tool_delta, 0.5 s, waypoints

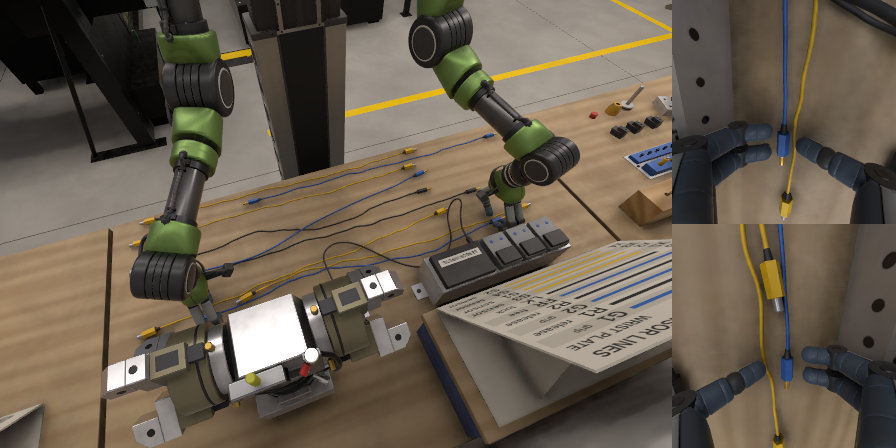R -278 680 219, 9 98 -19, 43 -21 -87, 34, tips 0 -26 129, 12 25 131, -12 25 131. L 401 682 457, 8 98 -20, -34 22 91, 22, tips 0 20 129, 12 -19 131, -12 -19 131. Base. Camera 691, -1 84 55, 100 1 0

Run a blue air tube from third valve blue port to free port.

R500499511500498510492t500505500i500496500m500496500 L500500511501500498492t500496500i500505500m500505500 B500500500
